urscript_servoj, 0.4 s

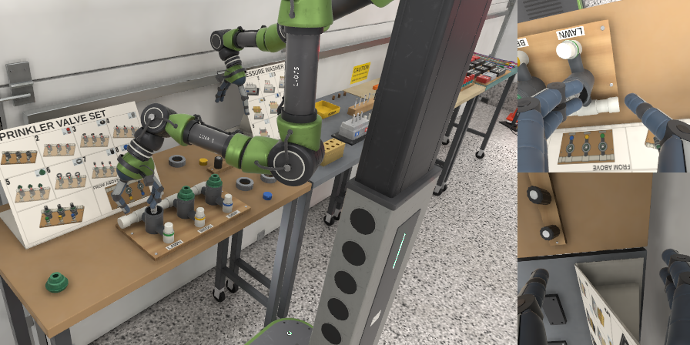R joints 0 49 27 0 -116 0, 643 -224 171, 0 0 -100, 100 0 0, 126, tips 0 -75 146, 12 74 147, -12 74 147. L joints 19 -14 109 -32 -74 -120, 373 373 122, -1 -4 -100, 26 97 -4, 48, tips 0 33 145, 12 -32 147, -12 -32 147. Torso joints 840. Camera -433 893 792, 55 -67 -50, -73 -67 11
servoj([0.0050, 0.8586, 0.4663, -0.0033, -2.0230, -0.0054]) # right
rq_move(0) # right
set_thumb([0.000, -0.075, 0.146]) # right
set_index([0.012, 0.074, 0.147]) # right
set_middle([-0.012, 0.074, 0.147]) # right
servoj([0.3299, -0.2465, 1.8968, -0.5517, -1.2895, -2.1020]) # left
rq_move(157) # left
set_thumb([0.000, 0.033, 0.145]) # left
set_index([0.012, -0.032, 0.147]) # left
set_middle([-0.012, -0.032, 0.147]) # left
set_torso([0.840])

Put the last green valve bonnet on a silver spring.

servoj([0.6174, -0.1373, 1.7531, -0.4515, -1.1152, -2.3515]) # left
rq_move(158) # left
